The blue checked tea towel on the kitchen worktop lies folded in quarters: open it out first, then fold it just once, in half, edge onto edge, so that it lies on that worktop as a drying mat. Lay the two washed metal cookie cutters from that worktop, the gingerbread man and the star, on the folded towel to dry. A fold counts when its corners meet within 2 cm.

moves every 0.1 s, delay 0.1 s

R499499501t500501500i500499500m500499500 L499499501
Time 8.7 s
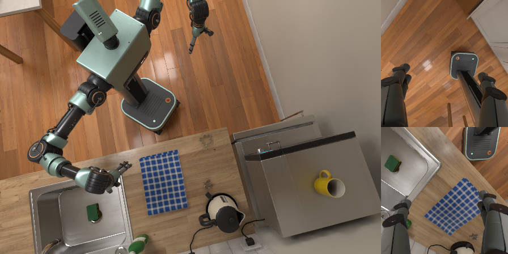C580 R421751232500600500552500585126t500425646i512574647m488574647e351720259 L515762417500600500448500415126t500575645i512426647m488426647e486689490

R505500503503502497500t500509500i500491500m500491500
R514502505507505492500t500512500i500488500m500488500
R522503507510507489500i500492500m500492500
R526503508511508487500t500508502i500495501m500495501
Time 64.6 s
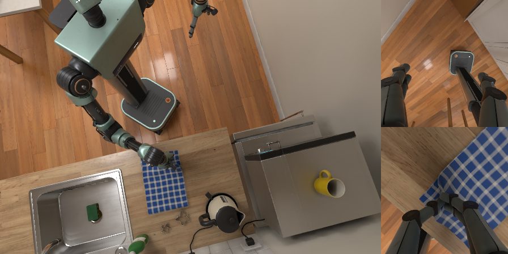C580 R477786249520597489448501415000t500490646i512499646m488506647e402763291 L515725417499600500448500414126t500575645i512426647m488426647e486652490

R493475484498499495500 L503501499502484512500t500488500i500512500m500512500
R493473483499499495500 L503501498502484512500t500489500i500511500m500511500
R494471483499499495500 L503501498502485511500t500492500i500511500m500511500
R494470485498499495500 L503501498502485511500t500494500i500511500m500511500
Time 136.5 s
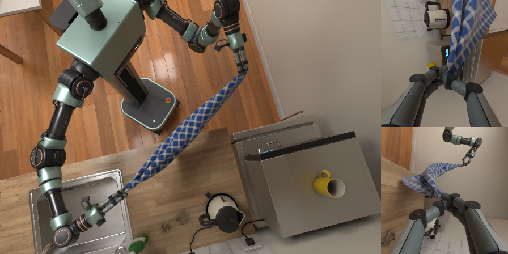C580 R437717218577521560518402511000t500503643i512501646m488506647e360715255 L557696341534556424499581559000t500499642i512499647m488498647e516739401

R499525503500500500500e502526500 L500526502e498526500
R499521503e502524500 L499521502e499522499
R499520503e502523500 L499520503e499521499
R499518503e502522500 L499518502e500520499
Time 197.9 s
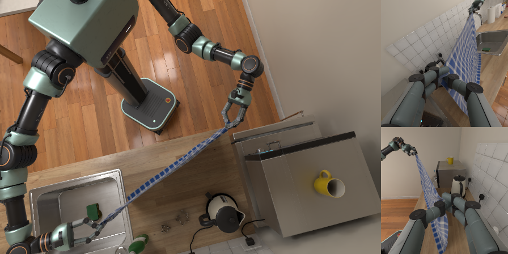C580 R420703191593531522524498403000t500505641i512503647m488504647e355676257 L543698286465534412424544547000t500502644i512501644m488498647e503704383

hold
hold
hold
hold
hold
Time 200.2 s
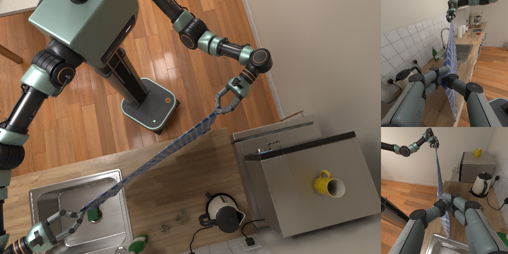C580 R409687205575544549552505415000t500505641i512503647m488504647e354663256 L532693300436535431435523572000t500502644i512501644m488498647e508698385

hold
hold
hold
hold
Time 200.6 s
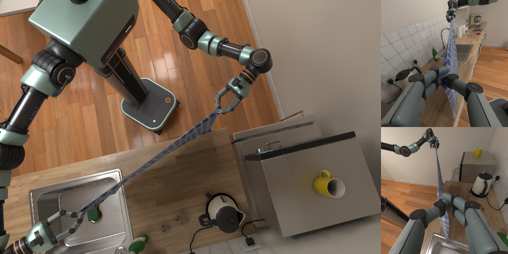C580 R409687205575544549552505415000t500505641i512503647m488504647e354663256 L532693300436535431435523572000t500502644i512501644m488498647e508698385

hold
hold
hold
hold
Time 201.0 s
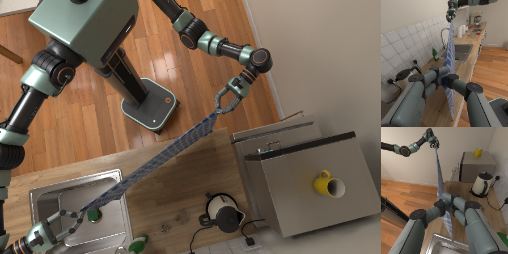C580 R409687205575544549552505415000t500505641i512503647m488504646e354663256 L532693300436535431435523572000t500502644i512501644m488498647e508698385

hold
hold
hold
hold
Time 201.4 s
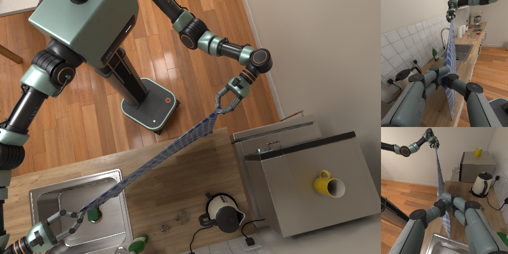C580 R409687205575544549552505415000t500505641i512503647m488504646e354663256 L532693300436535431435523572000t500502644i512501644m488498647e508698385

hold
hold
hold
hold
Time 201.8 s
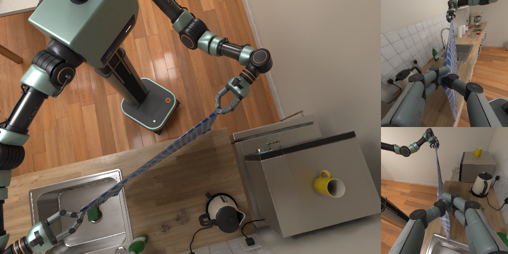C580 R409687205575544549552505415000t500505641i512503647m488504646e354663256 L532693300436535431435523572000t500502644i512501644m488498647e508698385

hold
hold
hold
hold
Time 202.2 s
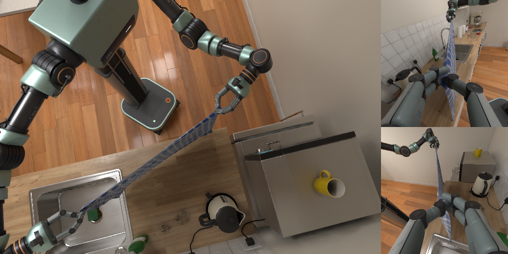C580 R409687205575544549552505415000t500505641i512503647m488504646e354663256 L532693300436535431435523572000t500502644i512501644m488498647e508698385

hold
hold
hold
hold
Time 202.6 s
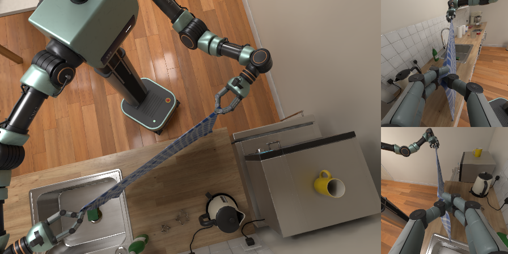C580 R409687205575544549552505415000t500505641i512503647m488504646e354663256 L532693300436535431435523572000t500502644i512501644m488498647e508698385

hold
hold
hold
hold
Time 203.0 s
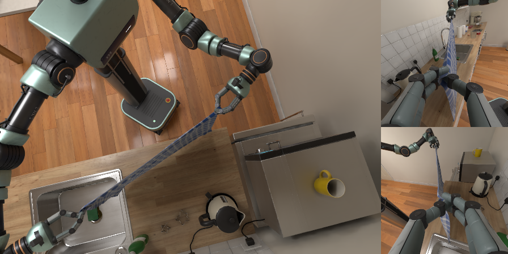C580 R409687205575544549552505415000t500505641i512503647m488504646e354663256 L532693300436535431435523572000t500502644i512501644m488498647e508698385

hold
hold
hold
hold
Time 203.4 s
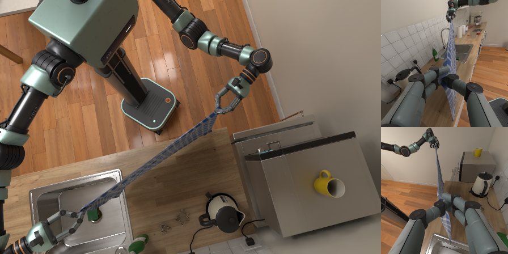C580 R409687205575544549552505415000t500505641i512503647m488504646e354663256 L532693300436535431435523572000t500502644i512501644m488498647e508698385

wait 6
R501502504499500498500 L502506498500499500500
R502504503 L505514494501497499500
R503505503499500497500e500503500 L508516491501496499500e500497498
R502504504499500497500 L510513490501495499500e502493497
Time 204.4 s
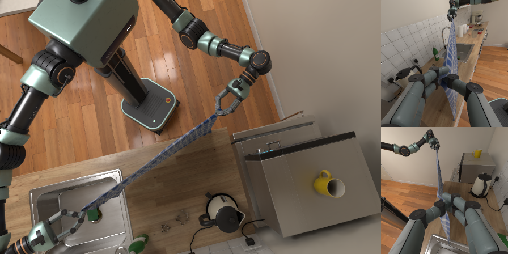C580 R410689205576543548552504415000t500505641i512503647m488504646e354664256 L533696298438535430434523571000t500502644i512501644m488498647e508698384

R501504504499500498500 L511508489501495498500
R502503503498501498500e500498500 L512504487501494497500e502490497
R503505500497502498500e500501500 L513502485500493497500e503485494
R505507497497503498500 L513501484500493497500
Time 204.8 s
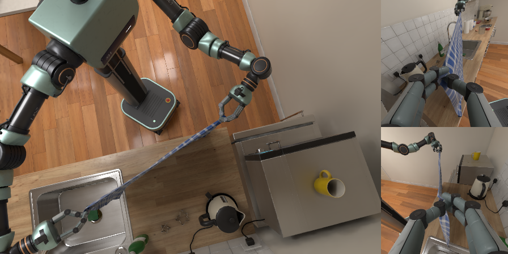C580 R411691205578541547552501414000t500505641i512503647m488504646e354664256 L538700292444538427429523567000t500502644i512501644m488498647e509694383

R508510492496506497500e502520500 L513502484500492497500e502486496
R510515487495507497500e506526499 L512505483500491497500e502488494
R512517484494508497500 L512508483500491496500
R513519483494509498500 L512512483500491495500
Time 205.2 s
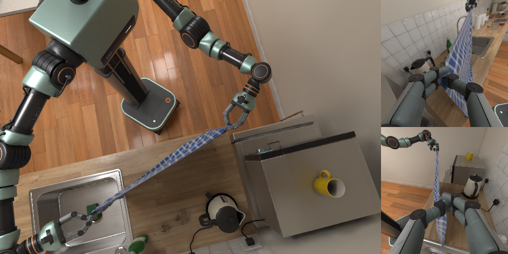C580 R415696200583540539545494411000t500505641i512503647m488504646e355670256 L544702284453540421423526559000t500502644i512501644m488498647e509689381

R513523483495509498500 L512519483500490495500
R512524483495508498500 L512521483500488495500
R513524484495508498500 L512524483499487495500
R513524484494509499500 L511526482499487494500
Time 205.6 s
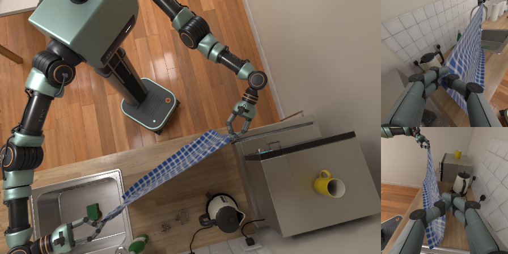C580 R421706191588540526534486407000t500505641i512503647m488504647e360680256 L549709276467543416418532548000t500502644i512501644m488498647e508687378

R512524483494509499500 L511526483499486493500
R510524483495509499500 L511524484499485493500
R511522485496508498500 L510522485499486494500
R509518488496507499500 L508517488499487494500
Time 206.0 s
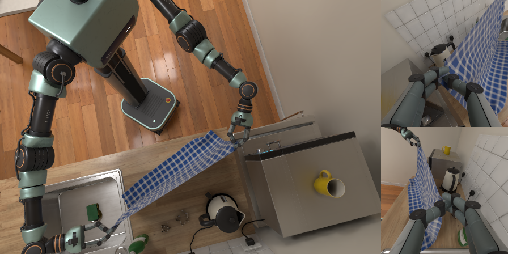C580 R426716183591540512522479405000t500505641i512503647m488505647e366686255 L555721267488543411413539531000t500502644i512501644m488498646e505689376

R506510494 L504509494499492496500
R501502500499502500500 L501503500
hold
hold
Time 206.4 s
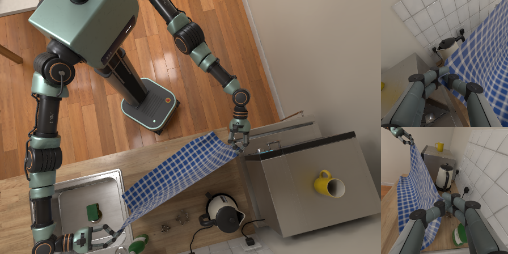C580 R429722178592539505516476404000t500506641i512503647m488505647e371689255 L558726263500543410413544521000t500502644i512501644m488498646e503687374

hold
hold
hold
hold
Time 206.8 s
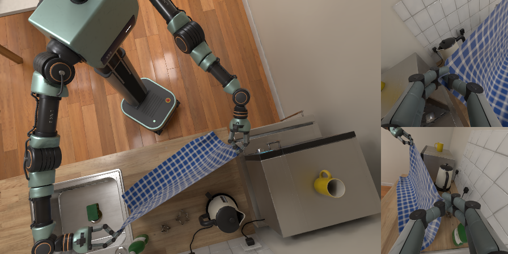C580 R429722178592539505516475404000t500506641i512503647m488505647e371689255 L558726263500543410413544520000t500502644i512501644m488498646e503687374

R498498504
hold
hold
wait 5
R498497504 Le498508501
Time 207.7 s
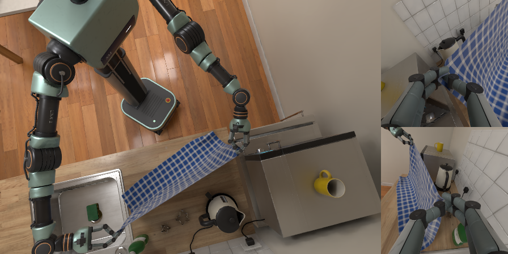C580 R429722178592539505516475404000t500506641i512503647m488505647e370689255 L558726263501543410413544520000t500502644i512501644m488498646e503687373

hold
R498497503e498505500 L498497504e497514501
Re497505500 Le497514500
Re496508500 Le498516500
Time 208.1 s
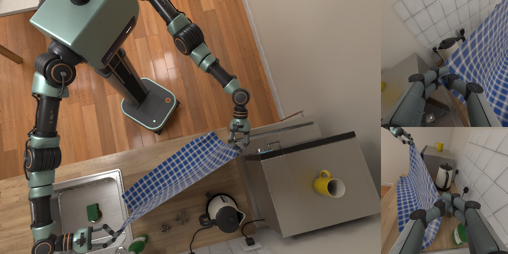C580 R429722178592539505516475404000t500506641i512503647m488505647e369690255 L558726263501542409413545520000t500502644i512501644m488498646e503691374

R499496504e494508500 Le498515500
Re494510500 Le499517500
Re495509500 Le499514499
Re495511499 L499497504e500516499
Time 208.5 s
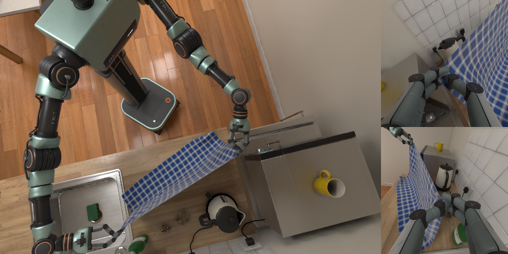C580 R429722178592539505516475404000t500506641i512503647m488505647e367693255 L558726263501543410413545520000t500502644i512501644m488498646e502698374

Re495511499 Le500515499
Re496511499 Le501515498
Re497512499 Le501515498
R498496503e497513499 Le501514498
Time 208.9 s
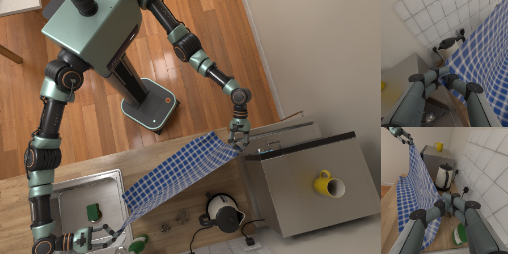C580 R429722178592539505516475404000t500506641i512503647m488505647e364698255 L558726263501543410413545520000t500502644i512501644m488498646e501706373

Re498514499 Le501513497
Re499514498 Le502513498
Re500516498 Le502514498
Re501510498 Le502506498
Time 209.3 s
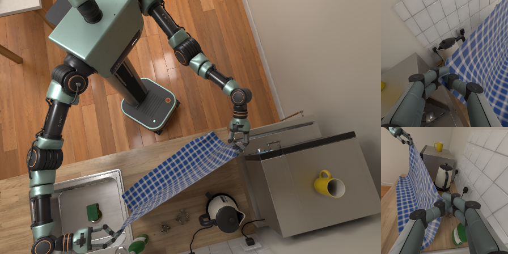C580 R429722178592539505515475404000t500506641i512503647m488505647e363703255 L558726263501543410413545520000t500502644i512501644m488498646e502713373

Re501516498 Le503512498
Re501515499 Le502511498
Re501510499 Le502506498
Re500511499 Le502507498
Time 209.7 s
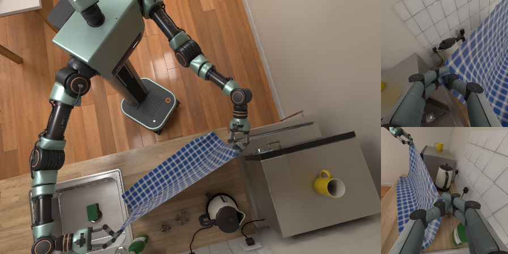C580 R429721178592539505515475404000t500506641i512503647m488505647e363706254 L558726263501542409413545520000t500502644i512501644m488498646e502715372

Re500511499 Le502508498
Re500511499 Le502507498
Re500511499 Le502507498
Re500511499 Le502507498
Re500511499 Le502507498
Re500511499 Le502507498
Re500511499 Le502507498
Re500511499 Le502507498
Re500511499 Le502507498
Re500511499 Le502507498
Re500511499 Le502507498
Re500511499 Le502507498
Re500511499 Le502507498
Re500511499 Le502507498
R499498504 L499499502
hold
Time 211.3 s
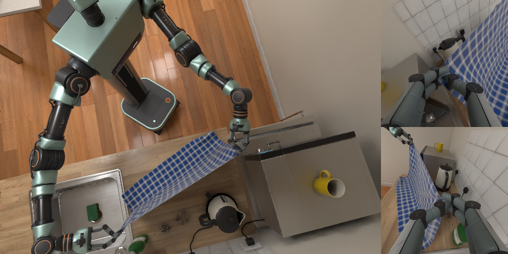C580 R429722178592539505515475404000t500506641i512503647m488505647e363706254 L558726263501542409413545520000t500502644i512501644m488498646e502715372

R501499501499501500500 L500498500499499499500
R503500496498503500500 L504499496498498499500
R505500493497504500500 L506499491497497499500
R506500492497504500500 L507497490496496498500
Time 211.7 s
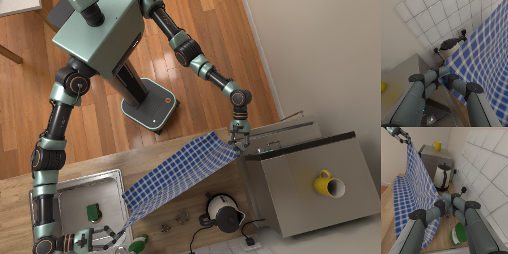C580 R431722176592539502513474404000t500506641i512503647m488505647e364706254 L559726261502541409413546518000t500502644i512501644m488498646e502714372

R507499492497504500500 L506496491496495497500
R506498493497504500500 L506496492496494497500
R505498494498504500500 L506496492496494497500
R505499494498504500500 L504496493496493497500
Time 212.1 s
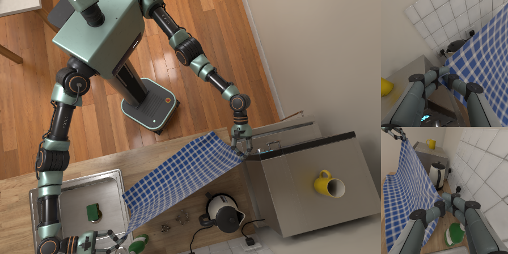C580 R434722172592539495508470405000t500506641i512503647m488505647e367708253 L562725256510535407414549509000t500503644i512501644m488498646e503708370

R504499495498504500500 L503496495496493497500
R501499499498502500500
R499498502
hold
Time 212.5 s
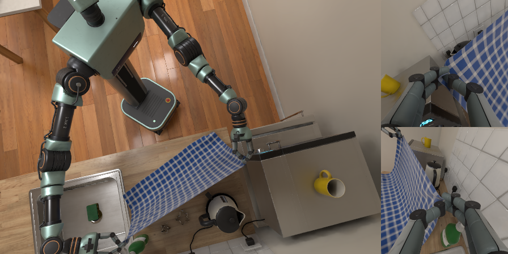C580 R436722169592538491504468405000t500506641i512503647m488505647e369709253 L564724253517531407415552502000t500503644i512501644m488498646e502705369

hold
hold
hold
hold
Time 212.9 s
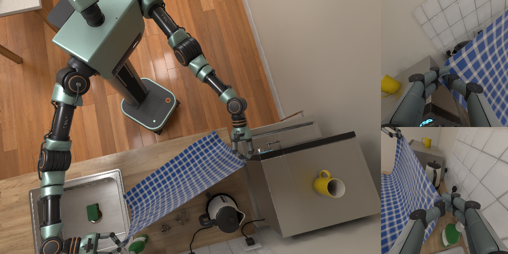C580 R436722169592538491504468405000t500506641i512503647m488505647e369708253 L564724253517531407415552502000t500503644i512501644m488498646e502705369

hold
hold
hold
hold
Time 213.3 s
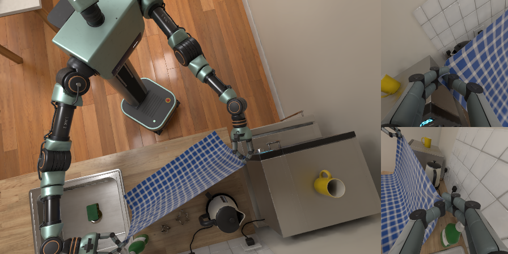C580 R436722169592538491504468405000t500506641i512503647m488505647e369708253 L564724253517531407415552502000t500503644i512501644m488498646e502705369

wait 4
R499501503 L499500504
R499507503e503509499 L499507504e501505500
R499516504e502518500 L499516504e500515500
R498523503e502524500 L498524503e500520500
R498525503e503524500 L499525503e501518500
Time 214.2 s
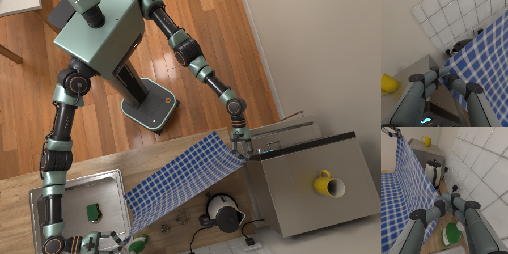C580 R436726169592538491504468405000t500506641i512503647m488505647e369712253 L564728253517531407415552502000t500503644i512501644m488498646e502709369

R499523503e503523500 L499522503e501518500
R499519503e502522499 L499519504e500520500
R499514504e502521499 L498514505e500522500
Re502513499 L498506504e500515500
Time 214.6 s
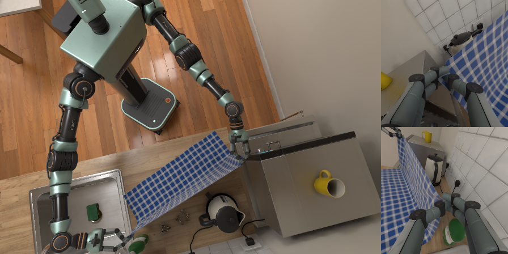C580 R436737169592538491504468405000t500506641i512503647m488505647e369722253 L564739253518531407415552501000t500503644i512501644m488498646e502717369

R498499503 Le500503500
L498497504
hold
hold
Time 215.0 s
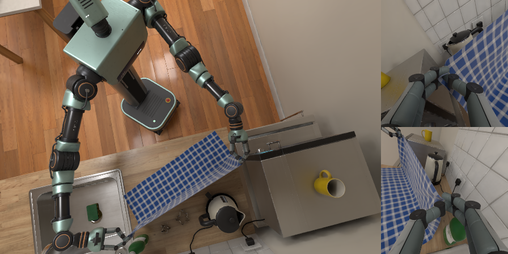C580 R435738169592538491504468405000t500506641i512503647m488505647e369725253 L564740253517531407415552501000t500503644i512501644m488498646e502721369

hold
hold
hold
hold
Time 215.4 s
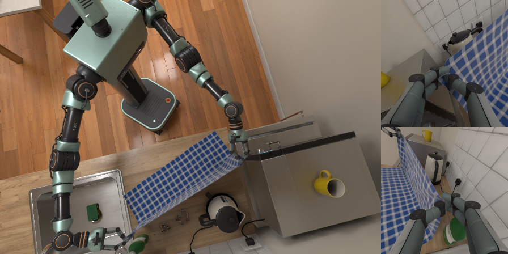C580 R435739169592538491504468405000t500506641i512503647m488505647e369725253 L564741253517531407415552502000t500503644i512501644m488498646e502722369

hold
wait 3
R503503497493502502500 L499506503500500495500
R507509491487504504500 L500514502500501491500
R508514490484504506500 L499522504500502489500
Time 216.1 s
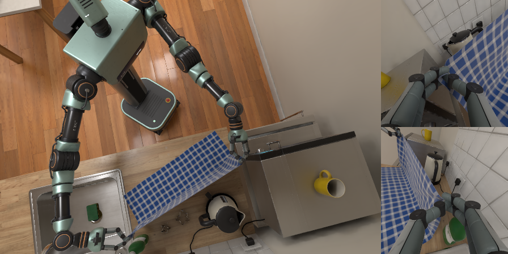C580 R436739168591539489504465407000t500506641i512503647m488505647e369725253 L564741253518531407416554502000t500503644i512501644m488498646e502722369

R506517493483502506500 L499523507500503489500
R500520501485498507500 L495526511501506489500
R494521509487495508500 L493523514502509489500
R489523516488493508500 L490524518502512490500
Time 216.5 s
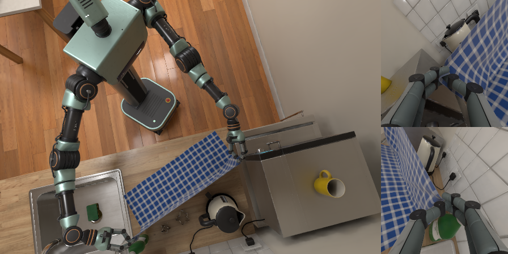C580 R439747164588543478506445416000t500506641i512503647m488505647e366728254 L564751254518529406425566506000t500502644i512501644m488498646e502725370

R487522519488491508500 L489522520501514491500
R487523521489489508500 L488522522501515490500
R487522520490488506500 L489521521501514490500
R487523520490487505500 L489522520501513490500
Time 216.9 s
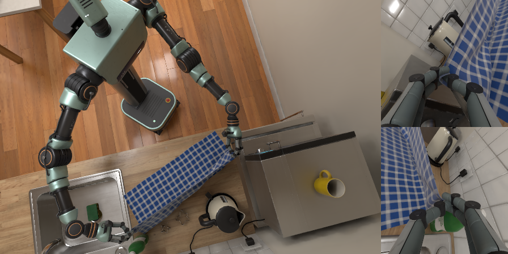C580 R434758171585550482524433430000t500506641i512503647m488505647e356724257 L559763261502530405440577523000t500502644i512501644m488497647e503735375

R487523521490487504500 L489521520500512489500
R487522521490486502500 L488520520500512488500
R486521522490486501500 L488520521499512489500
R486522523489486499500 L488520521499512489500
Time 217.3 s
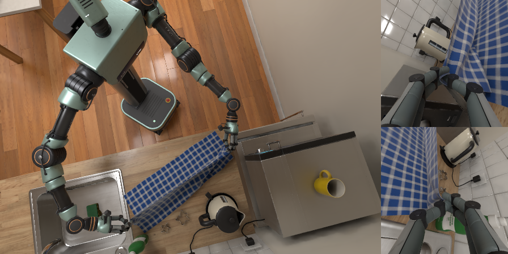C580 R430767177585551489538426444000t500506641i512503647m488505646e354722258 L555771267492531405456584531000t500502644i512501644m488497647e503740378

R486522523489486498500 L488520520499511489500
R486522522489486497500 L488519520499511488500
R485523523489486497500 L488520521499511488500
R486523523489487496500 L489519520499510489500
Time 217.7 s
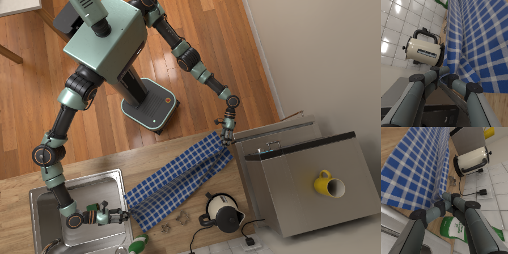C580 R424777186588548499544418465000t500506641i512503647m488504646e352725260 L550781275482532407475590536000t500502644i512501644m488497647e502747382

R485523524489488496500 L488520521499510489500
R487521522489490495500 L489518519498510489500
R488519520489491496500 L490515518498509489500
R491514517489492496500 L493511514499507490500
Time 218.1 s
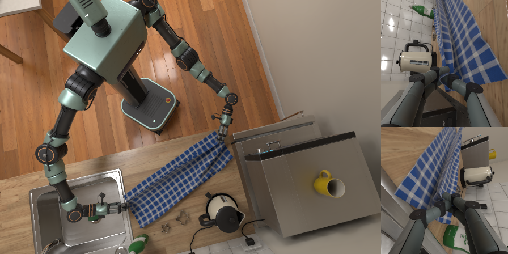C580 R419787194590543506543411486000t500506641i512503648m488504646e350731263 L546789282474534410495593537000t500502644i512501644m488497647e501752385

R492510513490493496500 L494508511499506491500
R495504508494496497500 L497503507499504494500
hold
R499498502499500500500
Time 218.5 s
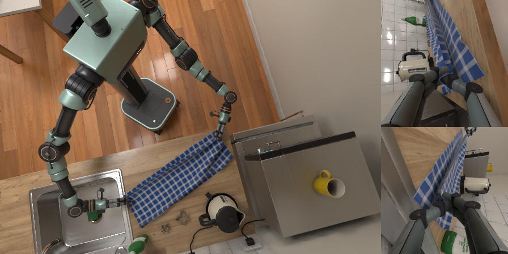C580 R416793199592539509539408501000t500506641i512503648m488504646e350735265 L543793286471536411510593535000t500502644i512501644m488497647e499755387

hold
hold
R502491497502500502500 L502492497500498501500
R505484491504501504500 L504486492500497503500
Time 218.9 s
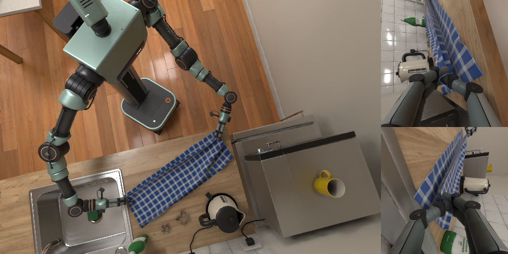C580 R416793199592539509539408501000t500506641i512503648m488504646e350735265 L543793286471536411510593535000t500502644i512501644m488497647e499755387

R508476486504502504500 L507478488500496503500
R510471484504502504500 L509473486500495503500
R511467483504503504500 L510469485500494503500
R511467484503504504500 L511469485500494503500
